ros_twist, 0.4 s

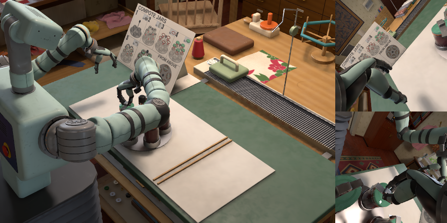R 462 131 134, 0 0 -100, -39 92 0, 13, tips 13 26 105, 18 51 106, 3 52 105. L 508 341 175, 0 0 -100, -100 8 0, 72, tips 13 3 104, 18 -82 105, 4 -81 105. Base. Camera -345 -1130 1195, 50 63 -60, 77 -63 -1

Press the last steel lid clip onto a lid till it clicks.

right_twist: {linear: {x: -0.001, y: -0.005, z: 0.038}, angular: {x: 0.00, y: 0.00, z: -0.01}}
right_gripper: {position: 0.019}
right_thumb: {thumb_x: 0.000, thumb_y: -0.019, thumb_z: 0.001}
right_index: {index_x: 0.000, index_y: 0.017, index_z: 0.001}
right_middle: {middle_x: 0.000, middle_y: 0.010, middle_z: 0.000}
left_twist: {linear: {x: 0.000, y: 0.000, z: 0.000}, angular: {x: 0.00, y: 0.00, z: 0.00}}
left_gripper: {position: 0.073}
left_thumb: {thumb_x: 0.000, thumb_y: 0.000, thumb_z: 0.000}
left_index: {index_x: 0.000, index_y: 0.000, index_z: 0.000}
left_middle: {middle_x: 0.000, middle_y: 0.000, middle_z: 0.000}
cmd_vel: {linear: {x: 0.000, y: 0.000}, angular: {z: 0.000}}
